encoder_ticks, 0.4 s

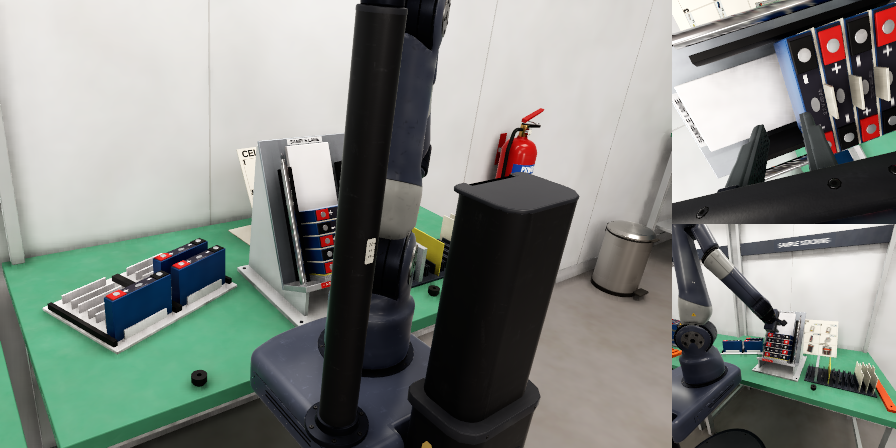R joints 54 9 127 87 40 -32, 383 -198 288, 82 -2 -58, -58 2 -82, 33. Torso joints 520. Base. Camera -506 548 704, 71 -58 -40, -60 -80 8
2661,2149,3495,3033,2507,1683,33,520,0,0,2048

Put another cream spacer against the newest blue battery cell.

2660,2150,3494,3032,2506,1684,33,565,0,0,2048
